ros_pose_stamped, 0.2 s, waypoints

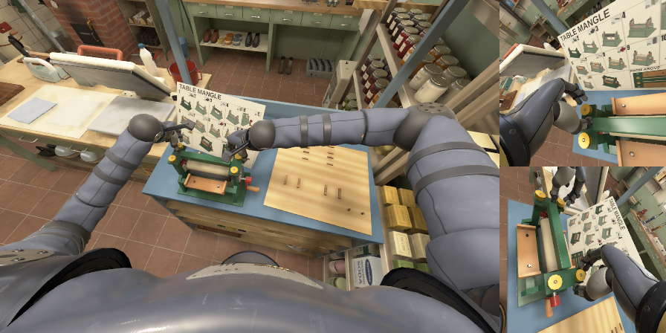R 483 66 221, 0 0 -100, 76 65 0, 35, tips 15 22 124, 24 72 125, 7 72 125, -10 40 66, -22 39 59. L 518 294 222, 0 0 -100, -96 -27 0, 35, tips 15 -22 124, 24 -72 126, 6 -72 125, -10 -40 66, -21 -39 59. Base. Camera 118 4 747, 52 3 -85, 6 -100 0
right_pose: {position: {x: 0.4826, y: 0.0660, z: 0.2205}, orientation: {x: 0.416, y: 0.909, z: -0.001, w: 0.000}}
right_gripper: {position: 0.0351}
right_thumb: {thumb_x: 0.0149, thumb_y: 0.0218, thumb_z: 0.1241}
right_index: {index_x: 0.0240, index_y: 0.0718, index_z: 0.1251}
right_middle: {middle_x: 0.0065, middle_y: 0.0719, middle_z: 0.1252}
right_ring: {ring_x: -0.0098, ring_y: 0.0403, ring_z: 0.0660}
right_little: {little_x: -0.0215, little_y: 0.0389, little_z: 0.0592}
left_pose: {position: {x: 0.5184, y: 0.2939, z: 0.2215}, orientation: {x: 0.798, y: -0.603, z: -0.001, w: 0.002}}
left_gripper: {position: 0.0351}
left_thumb: {thumb_x: 0.0147, thumb_y: -0.0218, thumb_z: 0.1243}
left_index: {index_x: 0.0239, index_y: -0.0719, index_z: 0.1256}
left_middle: {middle_x: 0.0063, middle_y: -0.0721, middle_z: 0.1254}
left_ring: {ring_x: -0.0098, ring_y: -0.0402, ring_z: 0.0657}
left_little: {little_x: -0.0211, little_y: -0.0393, little_z: 0.0592}
base: {forward: 0.0000, left: 0.0000, turn_left: 0.000}

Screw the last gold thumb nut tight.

right_pose: {position: {x: 0.4823, y: 0.0650, z: 0.2214}, orientation: {x: 0.419, y: 0.908, z: -0.001, w: -0.001}}
right_gripper: {position: 0.0228}
right_thumb: {thumb_x: 0.0150, thumb_y: 0.0284, thumb_z: 0.1241}
right_index: {index_x: 0.0240, index_y: 0.0650, index_z: 0.1251}
right_middle: {middle_x: 0.0065, middle_y: 0.0634, middle_z: 0.1253}
right_ring: {ring_x: -0.0099, ring_y: 0.0399, ring_z: 0.0647}
right_little: {little_x: -0.0208, little_y: 0.0395, little_z: 0.0593}
left_pose: {position: {x: 0.5185, y: 0.2936, z: 0.2218}, orientation: {x: 0.797, y: -0.603, z: -0.002, w: 0.003}}
left_gripper: {position: 0.0209}
left_thumb: {thumb_x: 0.0148, thumb_y: -0.0291, thumb_z: 0.1243}
left_index: {index_x: 0.0239, index_y: -0.0617, index_z: 0.1256}
left_middle: {middle_x: 0.0063, middle_y: -0.0636, middle_z: 0.1254}
left_ring: {ring_x: -0.0099, ring_y: -0.0404, ring_z: 0.0652}
left_little: {little_x: -0.0217, little_y: -0.0393, little_z: 0.0585}
base: {forward: 0.0000, left: 0.0000, turn_left: -0.001}
